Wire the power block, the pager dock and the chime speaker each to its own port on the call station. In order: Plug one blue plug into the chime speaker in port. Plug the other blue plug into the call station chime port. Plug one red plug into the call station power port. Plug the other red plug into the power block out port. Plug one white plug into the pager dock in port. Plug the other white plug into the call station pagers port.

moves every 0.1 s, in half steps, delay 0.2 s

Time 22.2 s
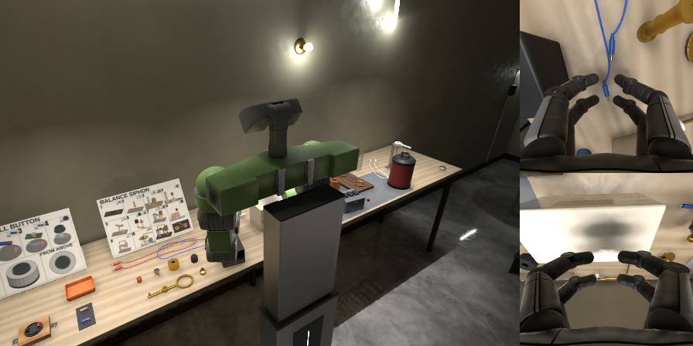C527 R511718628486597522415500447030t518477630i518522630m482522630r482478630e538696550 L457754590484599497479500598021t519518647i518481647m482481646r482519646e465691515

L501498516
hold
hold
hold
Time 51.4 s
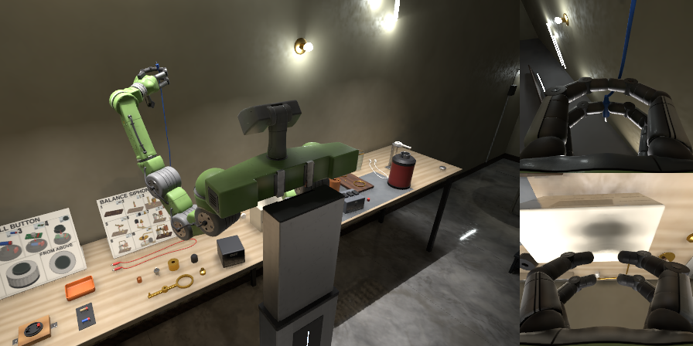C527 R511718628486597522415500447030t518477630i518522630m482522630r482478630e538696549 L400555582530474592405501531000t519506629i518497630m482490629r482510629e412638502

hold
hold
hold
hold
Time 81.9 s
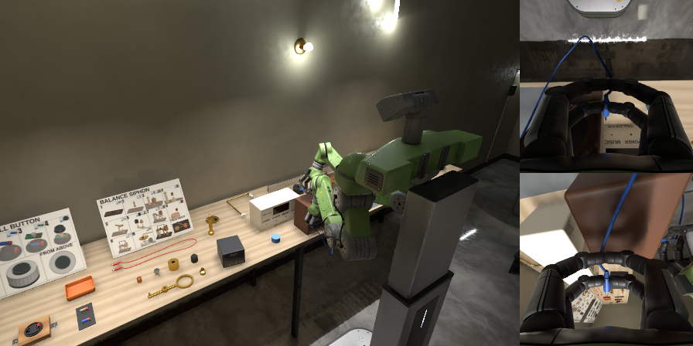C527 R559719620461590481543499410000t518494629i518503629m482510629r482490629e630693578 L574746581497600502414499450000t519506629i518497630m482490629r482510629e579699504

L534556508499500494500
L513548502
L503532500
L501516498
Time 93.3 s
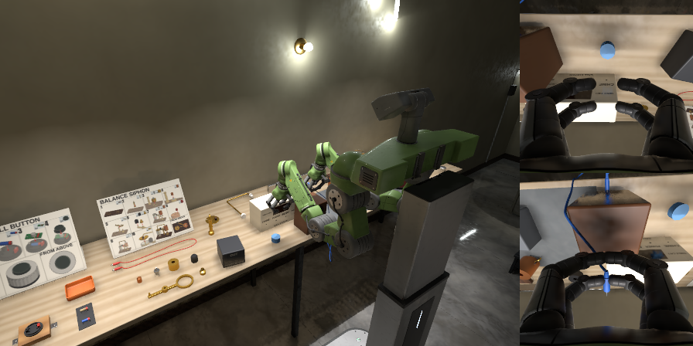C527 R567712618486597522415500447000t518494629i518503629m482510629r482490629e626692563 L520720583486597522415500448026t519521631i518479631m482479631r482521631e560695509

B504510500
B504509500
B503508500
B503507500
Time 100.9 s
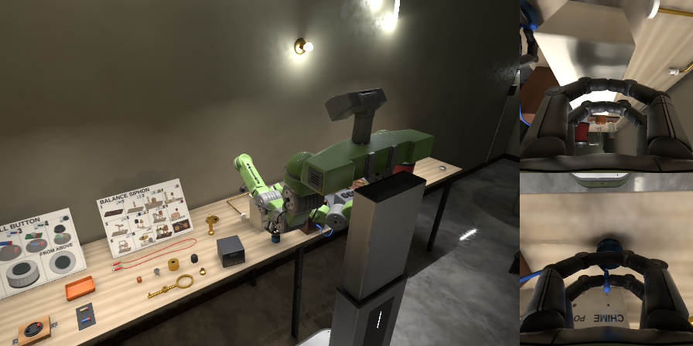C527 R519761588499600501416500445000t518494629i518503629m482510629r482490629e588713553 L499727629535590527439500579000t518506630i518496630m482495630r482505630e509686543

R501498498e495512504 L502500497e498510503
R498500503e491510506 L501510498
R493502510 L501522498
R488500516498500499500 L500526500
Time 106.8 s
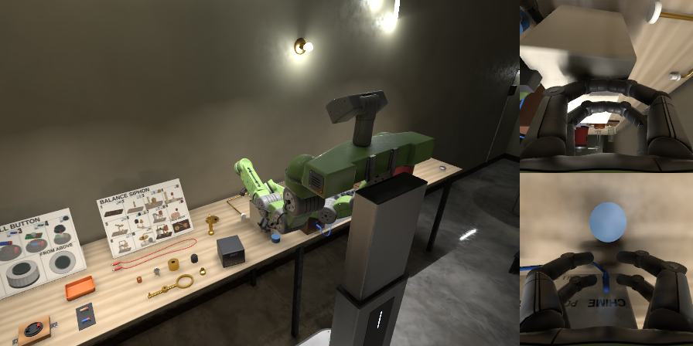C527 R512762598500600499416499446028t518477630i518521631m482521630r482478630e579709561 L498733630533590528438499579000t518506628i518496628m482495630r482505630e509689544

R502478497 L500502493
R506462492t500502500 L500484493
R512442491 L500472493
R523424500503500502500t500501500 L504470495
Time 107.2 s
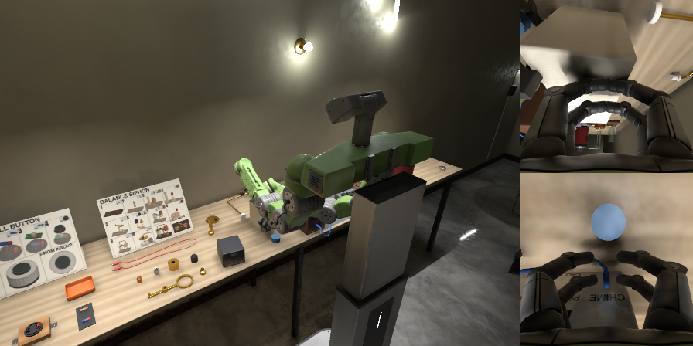C527 R512759598500600499416499445028t518478630i518521631m482522630r482479630e579709561 L498733629534590526439500579000t518506629i518496629m482495630r482505630e509689544

R538414516506500502500 L505484496500496500500
R552412537508500503500 L506492495499488502500
R557414553509502504500 L506494492498472503500
R560414560509502504500 L508494486495450506500
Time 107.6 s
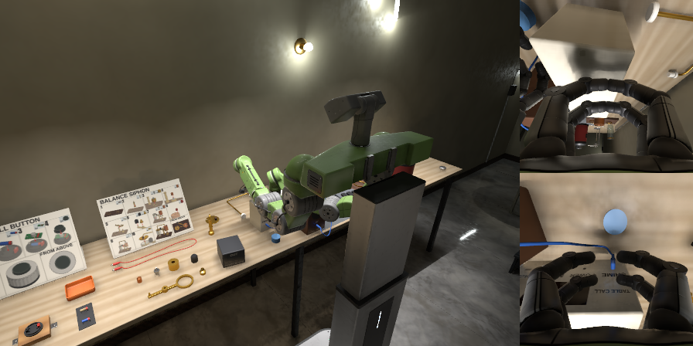C527 R518743599497600503416499445026t519479630i518521631m482522630r482479630e582706560 L498728629534590528437500577000t518506630i518496630m482495630r482505630e509688543

R562418564509500504500 L510492480492430507500
R569424567511500506500 L512490477488418506500
R577444571512502504500 L512488477486414505500
R584466578512502504500 L512488477488412503500
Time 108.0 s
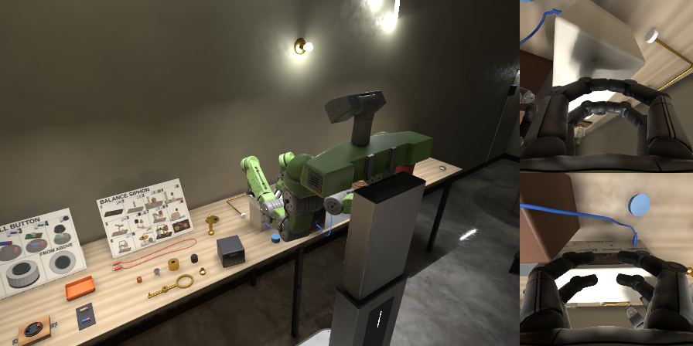C527 R532723615492599511416499446026t519479630i518521631m482522630r482479630e590697563 L499727625514593534408500539000t518506630i518496630m482495630r482505630e517693536

R582486580511500506500 L510490477487410500500
R579494578511500506500 L508490479486410499500
R565498564509502504500 L507490480485410496500
R543500543508502503500 L507490478488412493500
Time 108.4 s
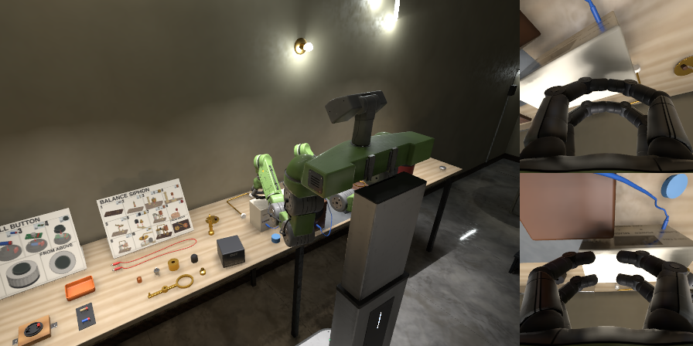C527 R547719629488598517416499446026t519479630i518521631m482522630r482479630e595697566 L501725621495596529402500482000t518506630i518496630m482495630r482505630e522693533

R523500520 L505490476489412492500
L507488475490410490500
L505488474491410488500
R500500497 L504490475494410488500
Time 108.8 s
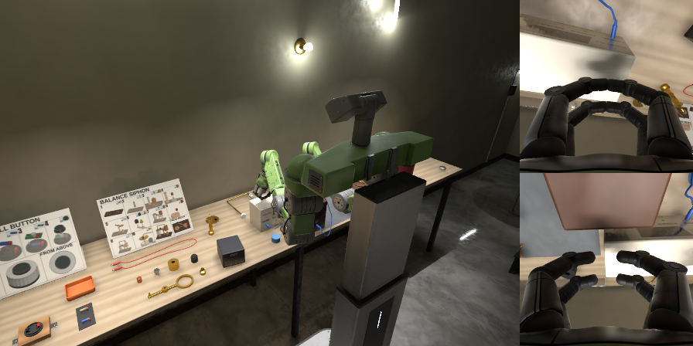C527 R555719638486597521415499447026t519479630i518521631m482522630r482479630e599700569 L502723616486598513432500426000t518506630i518496630m482495630r482505630e526686535

L505490476497410488500
L505490476498410486500e490466503
Re499500502 L504490475501412486500e490480497
L502492474502416487500
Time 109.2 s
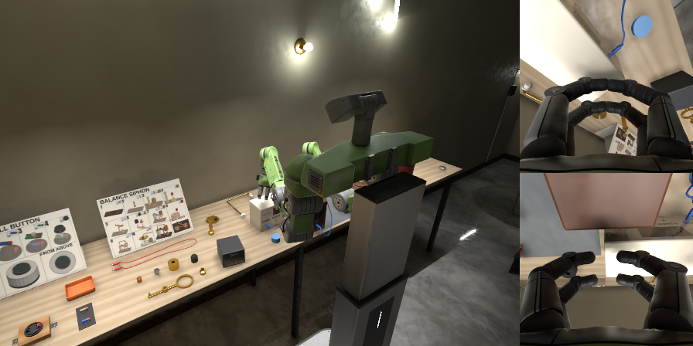C527 R555719638486597521415500447026t519479630i518521631m482522630r482479630e599700569 L503721611490600501492500400000t518506630i518496630m482495630r482505630e525676537

L504494478501430488500e492498491
L504492485502450491500e494504495
L502496491501472496500
L501498496500488500500
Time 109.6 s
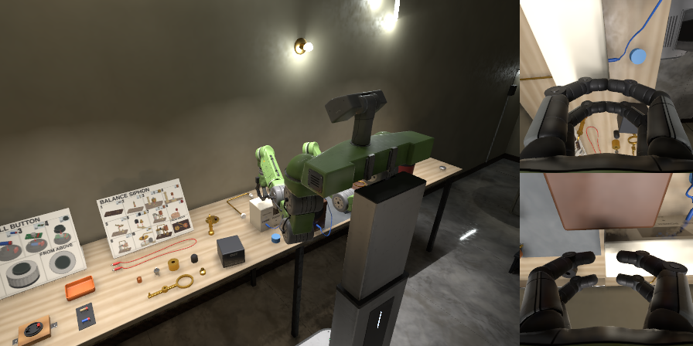C527 R555719638486597521415500447026t519479630i518521631m482522630r482479630e599700569 L504719607499600499546499411000t518506630i518496630m482495630r482505630e524673534

hold
hold
hold
hold
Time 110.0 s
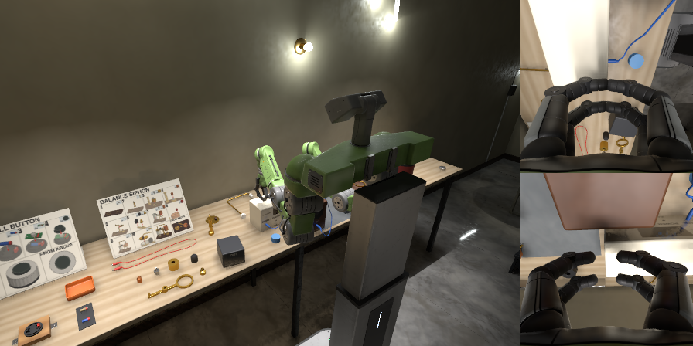C527 R555719638486597521415500447026t519479630i518521631m482522630r482479630e599700570 L504719607500600499554499416000t518506630i518496630m482495630r482505630e523673534

L500498497
R502498494 L498498496
hold
R501498496 L501498496
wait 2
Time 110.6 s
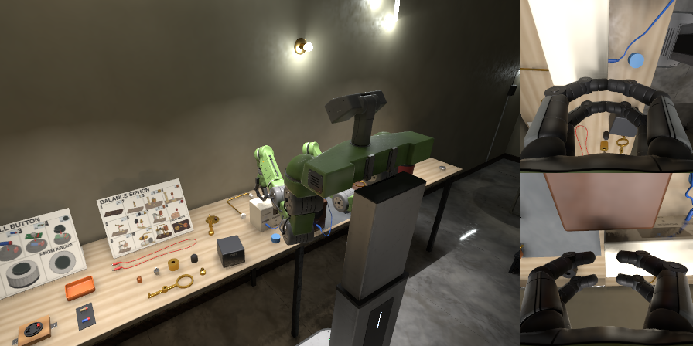C527 R555719637486597521415500447026t519479630i518521631m482522630r482479630e599700569 L504719606500600499554499416000t518506630i518496630m482495630r482505630e523673534

hold
B501503500
B502508500
B504514500
L494500495501500498500 B505519500
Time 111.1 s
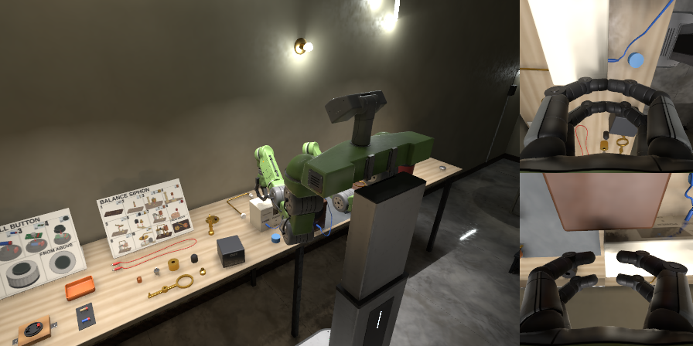C527 R554719637486597521415499447026t519479630i518521631m482522630r482479630e598700569 L504719606500600499554499416000t518506630i518496630m482495630r482505630e522673533

B506525500
B508532500
B510537499
B511542499
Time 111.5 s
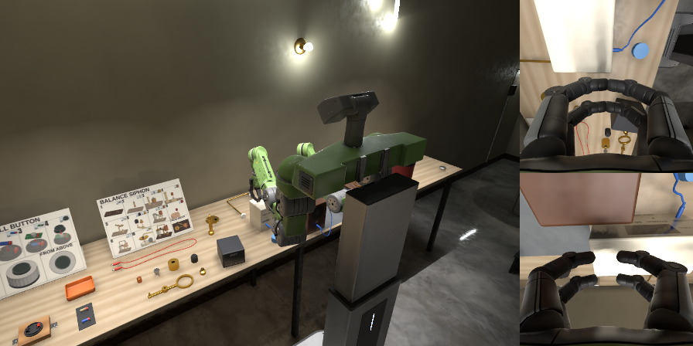C527 R544719634486597521415499447026t519479630i518521631m482522630r482479630e588700566 L493719603500600499554499416000t518506630i518496630m482495630r482505630e512673530

B511546500
B513551500
B514555500
B515559500
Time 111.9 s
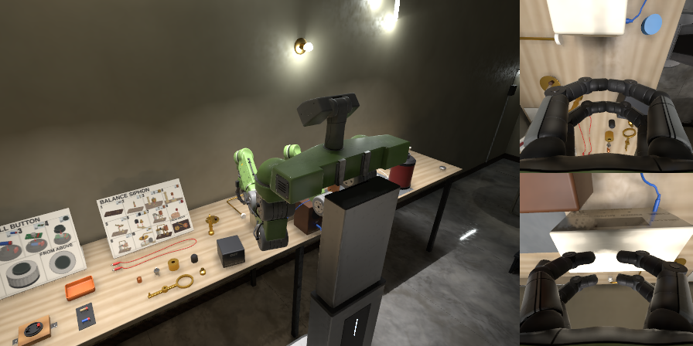C527 R528719629486597521415499447026t519479630i518521631m482522630r482479630e574700561 L477719598500600499553499416000t518506630i518496630m482495630r482505630e498673525

R498498496 B516562500
B517565499
B517567499
B517569499
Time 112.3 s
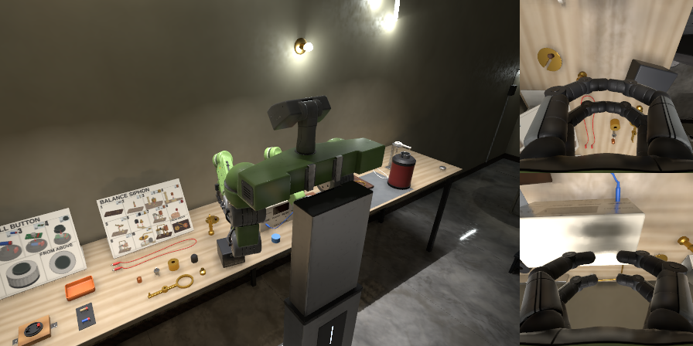C527 R503719621486597521415499447026t519479630i518521631m482522630r482479630e550700553 L452719590501600499553499415000t518506630i518496630m482495630r482505630e474673518

B518570500
B518571500
B518571500
B518571499
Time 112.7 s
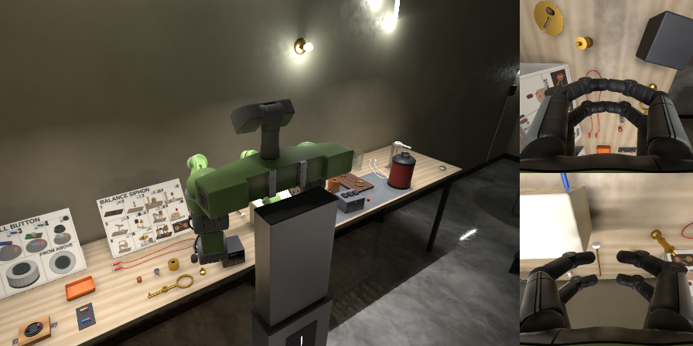C527 R474719611486597521415500447026t519479630i518521631m482522630r482479630e522700544 L423719581501600499553499415000t518506630i518496630m482495630r482505630e445673509

B518570499
B518569499
B517567500
B517565500
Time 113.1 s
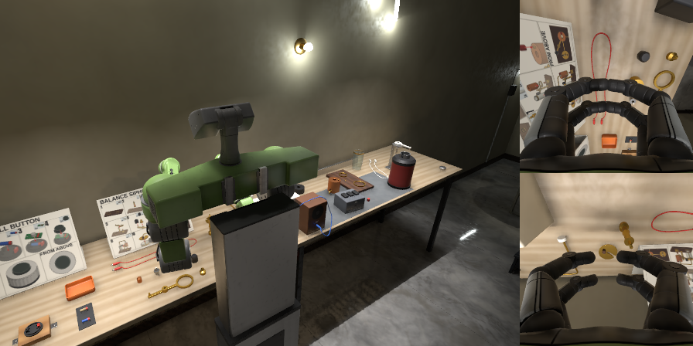C527 R445719602486597521415500447026t519479630i518521631m482522630r482479630e492700535 L393719571501600499553499415000t518506630i518496630m482495630r482505630e416673499

B516562500
B515559499
B514555499
B513551500
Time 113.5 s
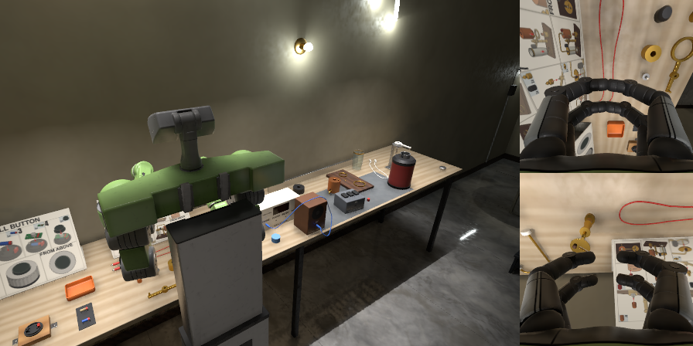C527 R418719593486597521415500447026t519479630i518521631m482522630r482479630e465700526 L366719563501600499553499415000t518506630i518496630m482495630r482505630e388673491

B512547500
B510542500
B509537500
B508531500
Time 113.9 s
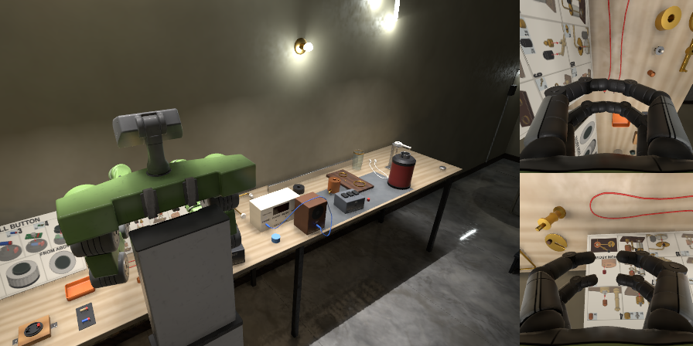C527 R397719587486597522415500447026t519479630i518521631m482522630r482479630e443700519 L345719556501600499553499415000t518506630i518496630m482495630r482505630e367673484

B507526499
B505520500
B504514500
B502508500
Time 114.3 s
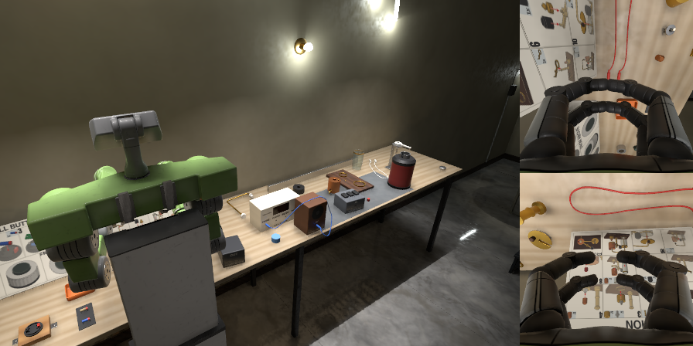C527 R383719583487597522415500448026t519479630i518521631m482522630r482479630e428700514 L332719552501600499553499415000t518506630i518496630m482495630r482505630e351673479

hold
hold
hold
hold
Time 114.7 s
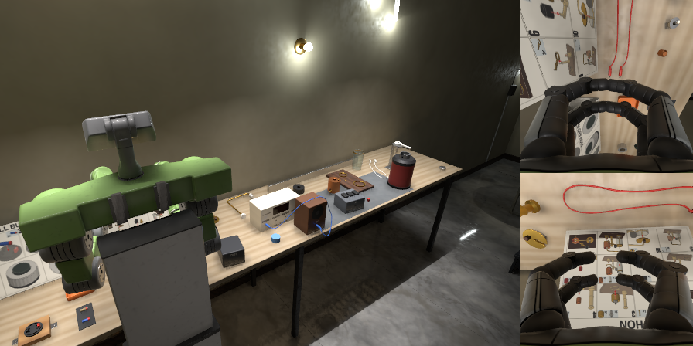C527 R381719582486597522415500448026t519479630i518521631m482522630r482479630e426700514 L330719552501600499553499415000t518506630i518496630m482495630r482505630e349673479

hold
hold
L501512488501500498500t501489493i500518488m500519487r500482487
L507528475504500495500t500502505i500503503m500504502r500496502
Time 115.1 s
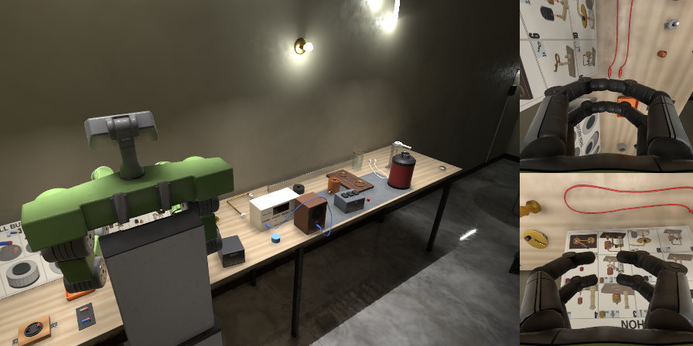C527 R382719582486597521415499448026t519479630i518521631m482522630r482479630e426700514 L331719552501600499553499415000t518506630i518496630m482495630r482505630e349673479

L514550455506502492500t500522514i500476515m500479513r500520513
L520570440508502489500t500532515i500462515m500466513r500534514
L521584433507502488500t500530510i500464511m500467510r500532510
L519588434507502488500i500479503m500478504r500522504
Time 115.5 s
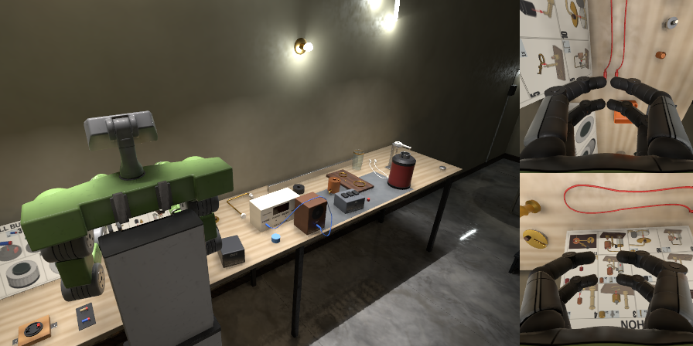C527 R382719582486597521415499447026t519479630i518521631m482522630r482479630e426700514 L333729544506600503552500415033t518526643i518477644m482478642r482522642e351682468

L514584448506502489500t500506500
L508576466503502492500r500505501
L504556485t500502500
L502538494501500498500t500502500
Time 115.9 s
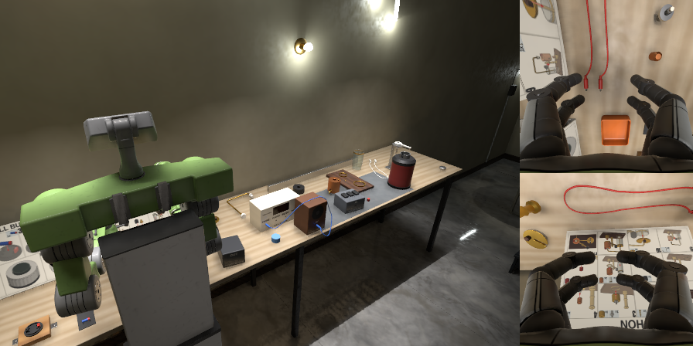C527 R382719582486597521415500448026t519479630i518521631m482522630r482479630e426700514 L336745534513599507551500414069t518542647i518457647m482457646r482542646e353690457

L501518498
hold
hold
hold
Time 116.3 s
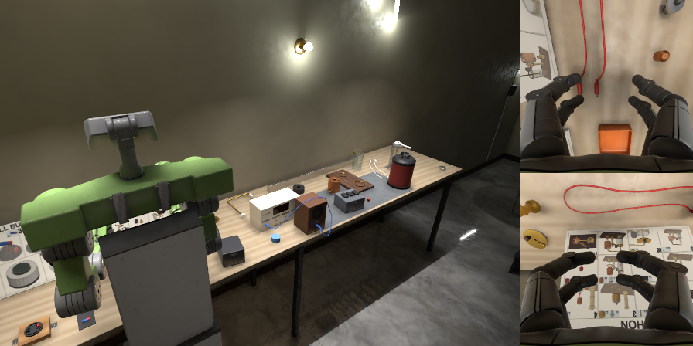C527 R382719582486597521415500448026t519479630i518521631m482522630r482479630e426700514 L337752533514599508551500414072t518544646i518456647m482457646r482544647e353695455

hold
L501520498
L502544497
L502556497
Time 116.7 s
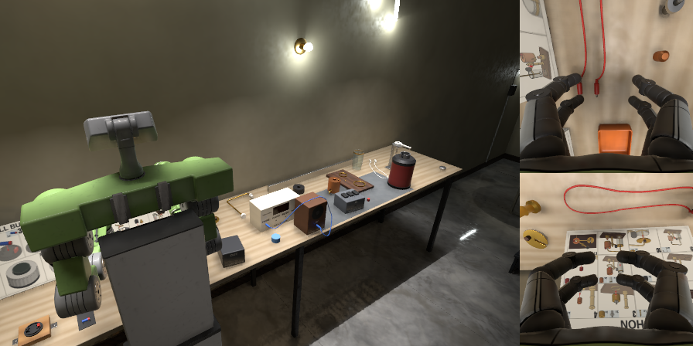C527 R382719582486597521415500448026t519479630i518521631m482522630r482479630e426700514 L337752533514599508551500414072t518544646i518456647m482457646r482544647e353695455

L502554497
L505544494
L508530486
L514514475
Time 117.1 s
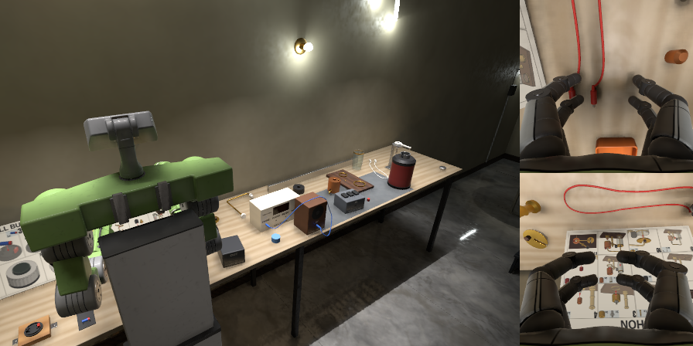C527 R382719582486597521415500448026t519479630i518521631m482522630r482479630e426700514 L337765533514599508551499414072t518544646i518456647m482457646r482544647e353700454

L520502467
L520496467
L517490475
L506474492
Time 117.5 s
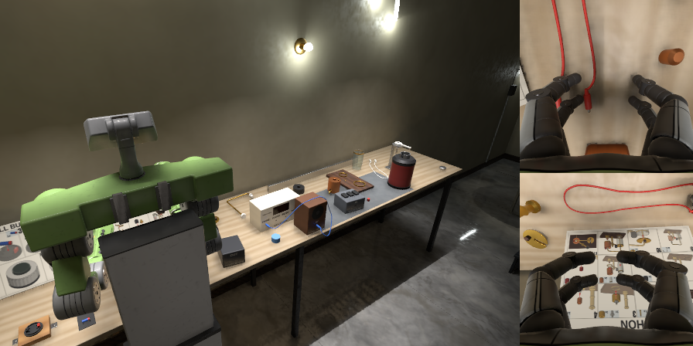C527 R382719582486597521415500448026t519479630i518521631m482522630r482479630e426700514 L340767527514599508551500414072t518544646i518456647m482456646r482544647e356701448

L495460514
L487464530
L486476535
L490488523
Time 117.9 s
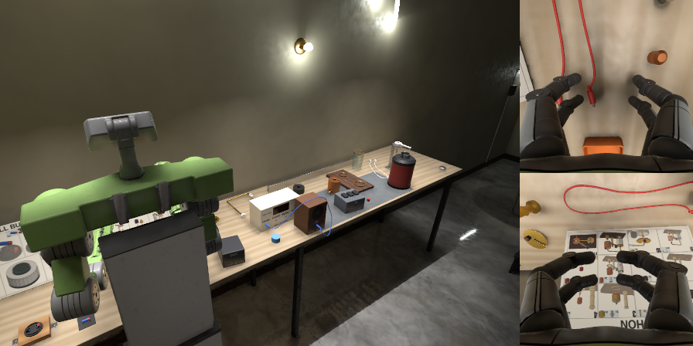C527 R382719582486597521415500448026t519479630i518521631m482522630r482479630e426700514 L340761528514599508551500414072t518544646i518456647m482456646r482544647e356699448

hold
hold
hold
hold
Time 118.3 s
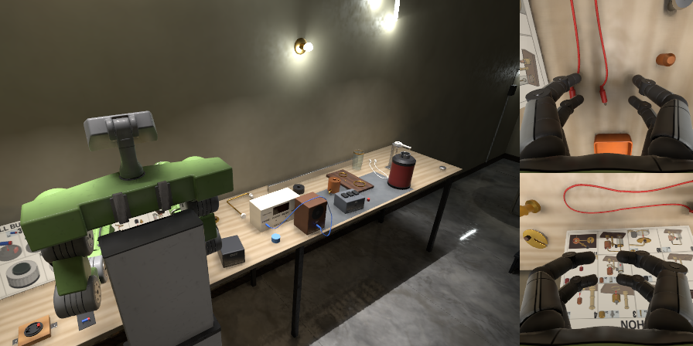C527 R382719582486597521415500448026t519479630i518521631m482522630r482479630e426700514 L339759532514599508551500414072t518544646i518456647m482456646r482544647e354697453

Lt500497496i500503496m500503496r500497496
Lt500492491i500508489m500508489r500492489
Lt500489487i500511485m500512485r500489485
Lt500489489i500510489m500511489r500490489
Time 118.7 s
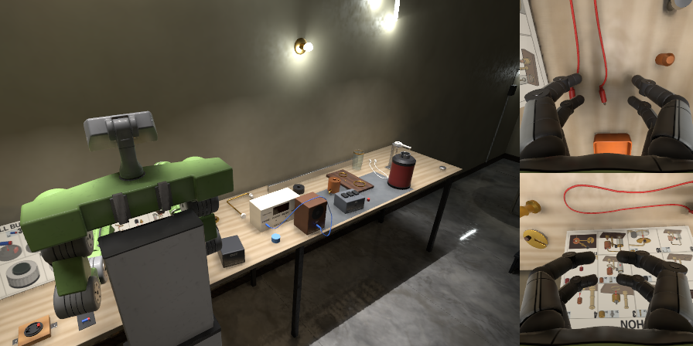C527 R382719582486597521415500448026t519479630i518521631m482522630r482479630e426700514 L339759532514599508551500414067t518542644i518459644m482459644r482541644e354697453

Lt500492493i500510494m500510494r500490494
Li500510498m500510498r500490498
L501498498t500498499i500506499m500505500r500494499
Lt500496500i500505500m500505500r500495500
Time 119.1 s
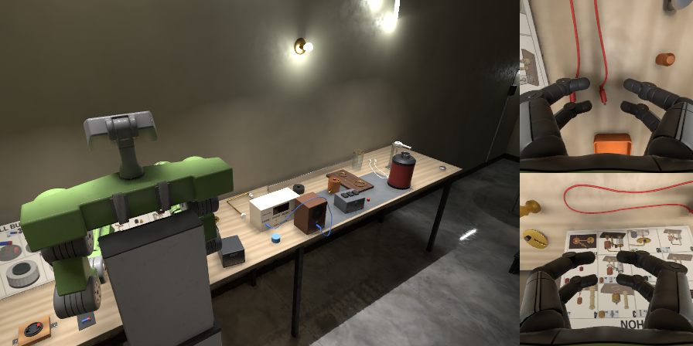C527 R382719582486597521415500448026t519479630i518521631m482522630r482479630e426700514 L339759532514599508551500414040t518528631i518473631m482473631r482527631e354697453

Lt500494500i500504500r500496500
Lt500497500i500501500m500501500r500499500
Lt500495498i500505497m500505497r500494497
Lt500499500i500501500m500501500r500499500
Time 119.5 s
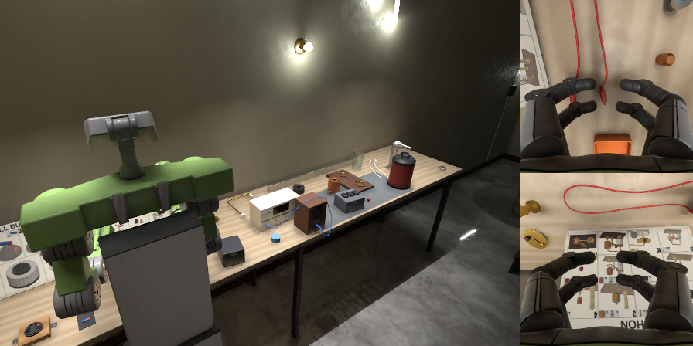C527 R382719582486597521415500448026t519479630i518521631m482522630r482479630e426700514 L339759532514599508551500414028t518523631i518479631m482479630r482521631e354697453

Lt500499500i500502500m500502500r500498500
Lt500495498i500508497m500508497r500492497
L501500498t500499500i500501500m500501500r500499500
L498508499500496500500t500500501i500497502m500497502r500503502
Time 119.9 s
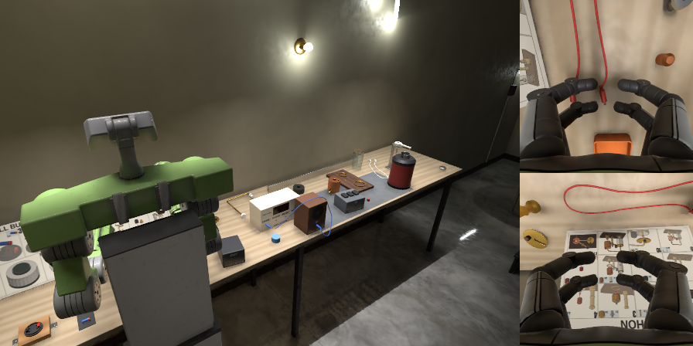C527 R382719582486597521415500448026t519479630i518521631m482522630r482479630e426700514 L339759532514599508551500414023t518521630i518482630m482482630r482518630e354697453

L497518500499490502500r500505502
L496528502500486500500i500497501
L498536503500484500500m500499500
L495538504500482500500
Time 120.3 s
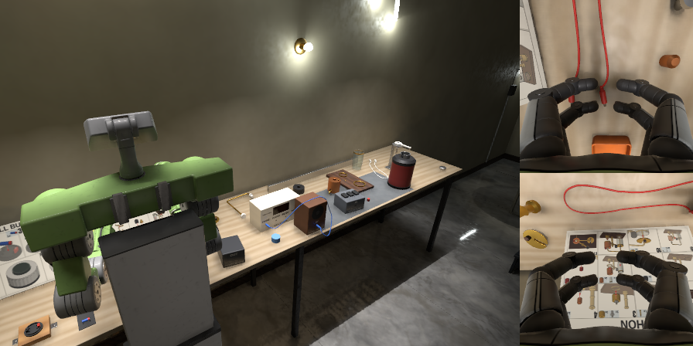C527 R382719582486597521415500448026t519479630i518521631m482522630r482479630e426700514 L338761532513599508555499416023t518520631i518481631m482481631r482519630e354698454

L496536505502482501500
L495530504502484501500
L496524502502488501500
L499512502500492500500
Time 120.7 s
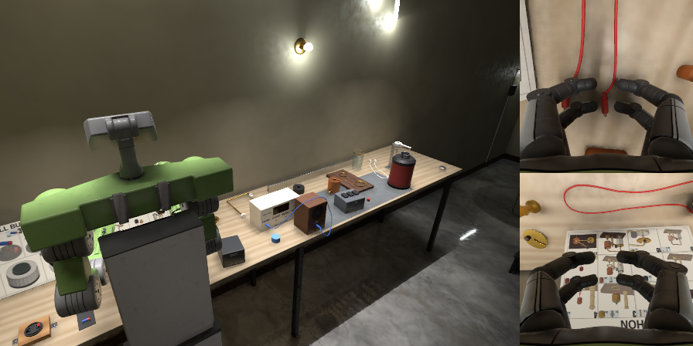C527 R382719582486597521415500448026t519479630i518521631m482522630r482479630e426700514 L337770534512599509566499425024t518520631i518480631m482481631r482519630e354701454

hold
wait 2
Rt500494500i500506500m500505500r500494500 Lt500494500i500505500m500504501r500496501
Rt500489501i500512500m500511501r500488501
Rt500487506i500516508m500516508r500484508 Li500505500m500504500r500495500
